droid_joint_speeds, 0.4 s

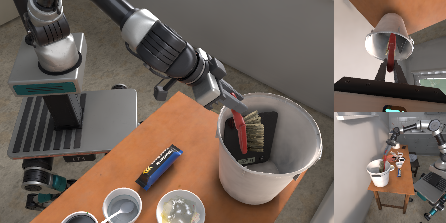R joints 59 31 11 74 37 54 -71, 558 -421 383, 68 7 -73, -8 100 2, 22. Torso joints 155. Camera 349 -899 951, 5 63 -77, 100 -8 -1

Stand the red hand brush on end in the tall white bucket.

[-0.03, 0.29, 0.05, -0.03, -0.07, -0.17, -0.16, 1.00, -0.001]
